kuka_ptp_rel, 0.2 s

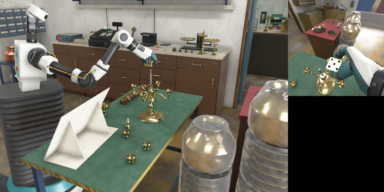R joints 65 52 85 34 -96 56, 586 -576 393, 46 28 -84, 52 -85 0, 44, tips 15 18 124, 23 76 125, 6 77 125, -10 43 56, -22 41 51. Torso joints 238. Base. Camera -210 -1739 740, 51 78 -37, 84 -55 -1

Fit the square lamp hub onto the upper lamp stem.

PTP_REL {A1 -0.22, A2 0.26, A3 0.15, A4 0.30, A5 0.08, A6 0.14}
GRIP(28.7)
SET_base({forward 18.7, left 11.2, turn_left 0.01})
